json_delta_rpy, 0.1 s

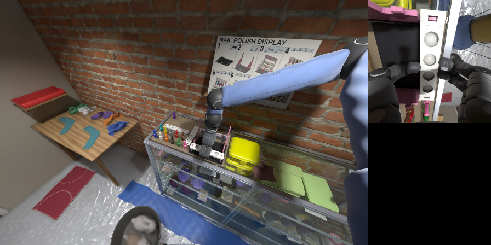R 597 -142 1148, -2 1 -100, -91 42 2, 36, tips 0 -30 158, 15 28 160, -15 28 160. Base. Head 0 40. Camera 142 -6 1769, 76 0 -65, 0 -100 0

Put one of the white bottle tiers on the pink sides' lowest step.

{"arm": {"position": {"x": -1.8, "y": 0.9, "z": -0.1}, "grip": 0.14}}
